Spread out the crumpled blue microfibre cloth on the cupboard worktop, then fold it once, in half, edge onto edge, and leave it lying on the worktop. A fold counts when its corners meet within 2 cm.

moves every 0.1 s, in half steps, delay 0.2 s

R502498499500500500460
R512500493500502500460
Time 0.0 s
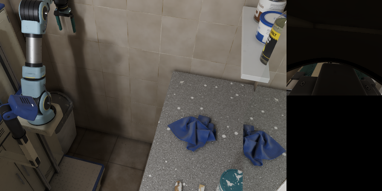C548 R385734598500600501597500475080e382652509

R529502486500506500460
R549504476500510500460
R567508470500514500460
R581510465500518500460
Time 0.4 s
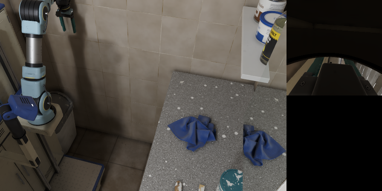C548 R391734595500600501596500471048e383651507

R592510460500520500460
R597510456500522500500
R600512457500522500500
R600512457500522500500
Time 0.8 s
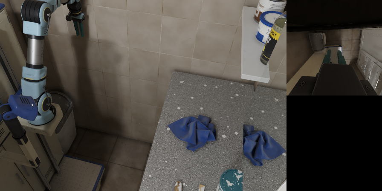C548 R410737587500600501590500457012e389650502

R600512457500520500500
R601510455500520500500
R598512455500522500500
R596512452499522498500
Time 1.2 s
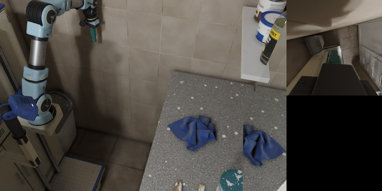C548 R433740577500600501582501443000e395650500

R595512450499522498500
R594512446500522500500
R592512442500520500500
R587510439500520500500
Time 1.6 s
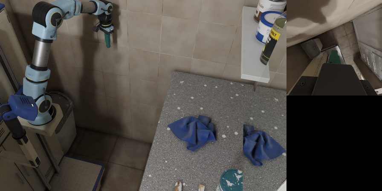C548 R454743566500600500571500430000e402651498

R584512436500522500500
R585512430499522498500
R581512428499522498500
R579512425502522499500
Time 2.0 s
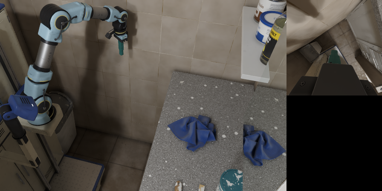C548 R474746552500600500559500419000e410653496

R576512424502520499500
R572510419500520500500
R568510420500520500500
R567510416499520498500
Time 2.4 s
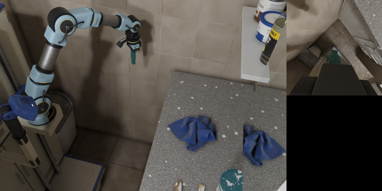C548 R491749536500600501545501411000e417655493

R566510411499520498500
R562512409500520500500
R558512410500520500500
R557510409500520500500
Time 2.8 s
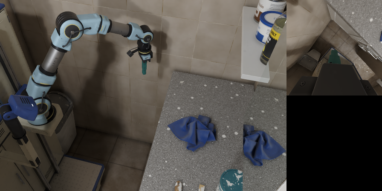C548 R506752517500600500531500405000e425658488

R554510408500520500500
R556510407499518498500
R554510408499518498500
R556510407500520500500
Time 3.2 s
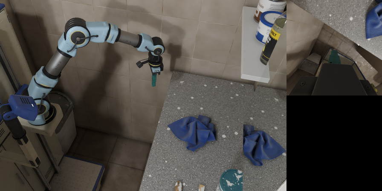C548 R518754496500600500516500401000e434662483

R556510407500520500500
R554510408500518500500
R551510410499518498500
R548510417499518498500
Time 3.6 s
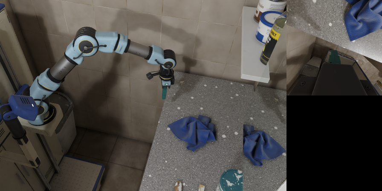C548 R531757476499600500502500400000e444669475

R539506434500514500500
R531504447500510500500
R522504462499508498500
R512502476
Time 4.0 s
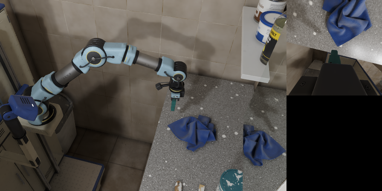C548 R540759461499600500491500400000e453677469

hold
hold
hold
hold
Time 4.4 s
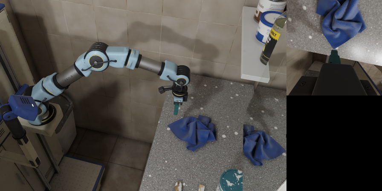C548 R542759458500600500489499401000e454679467

hold
R498496501
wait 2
R497502500
R496518498
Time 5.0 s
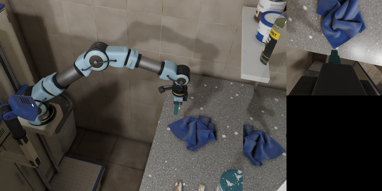C548 R542759458500600499489499401000e454679467

R496540498
R496562498
R494572499
R493570498
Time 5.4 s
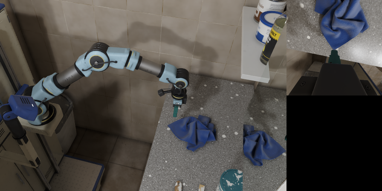C548 R541767457500600499489499401000e455681468

R494562499
R494548499
R497534500
R499524498
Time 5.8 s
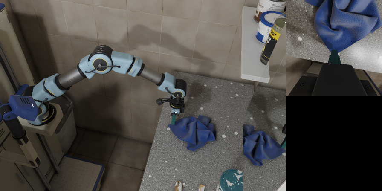C548 R540782457500600499489499401000e458684468

R499518498
R497508500
hold
hold
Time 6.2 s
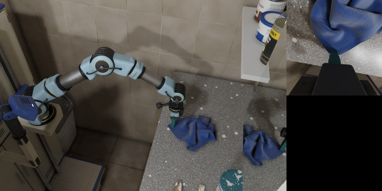C548 R540785457500600500489500401000e459686468

R497502510500508500500
R495502521500514500500
R494500532500516500500
R493500535501520502500
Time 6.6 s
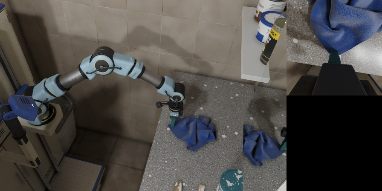C548 R540785459500600499484500401000e458685470

R492500536501522502500
R493500535500522500500
R494500536500522500500
R493500538500522500500e494502532
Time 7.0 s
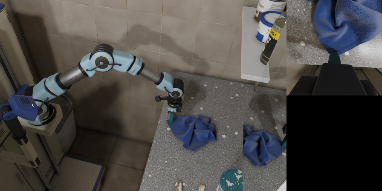C548 R539785467500600500469500405000e457685475

R492500536500522500500
R493500535500522500500
R494500529500520500500
R495500526500516500500
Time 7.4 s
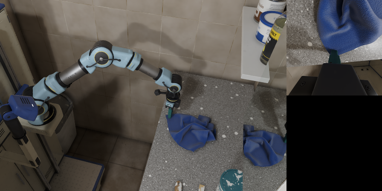C548 R538785474500600500453500412000e456685481

R495500526500516500500
R495500526500516500500
R495500524500514500500
R495496521500512500500
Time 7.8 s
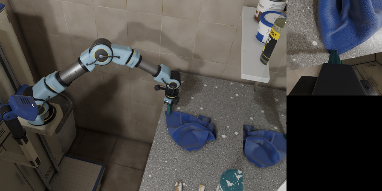C548 R537785480500600500443500418000e454685485

R496486518500508500500
R497474512
R498462501
R502454493
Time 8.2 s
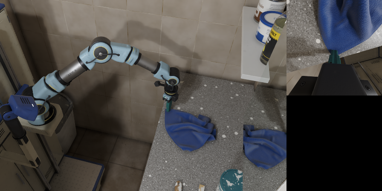C548 R536783484500600499438500422000e453684487

R505442484
R510436473502496499500
R519446449502488499500
R527466425500480500500
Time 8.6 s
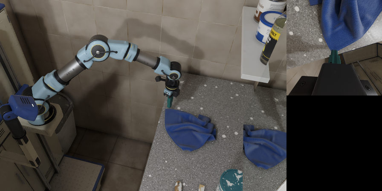C548 R538771480501600500439500421000e451680484

R532484412499476498500
R534494405499472498500
R538498403499472498500
R538498400499472496500
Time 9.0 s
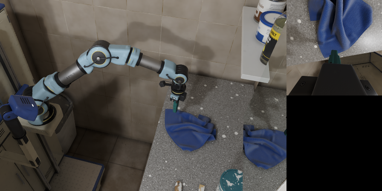C548 R545766462501600499454500411000e456684472

R536498407499472496500
R534498411499474496500
R530500426500478497500
R524498435499482498500
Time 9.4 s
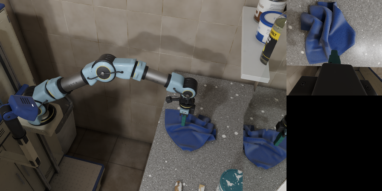C548 R553766442504600499473500404000e463692459

R517498453499486498500
R511498467499490498500
R505498484
hold
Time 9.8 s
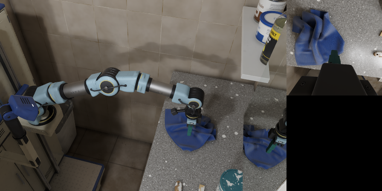C548 R557766430505600499484500401000e466701450

hold
R499516506500500500500
R501538512501500502500
R503554518
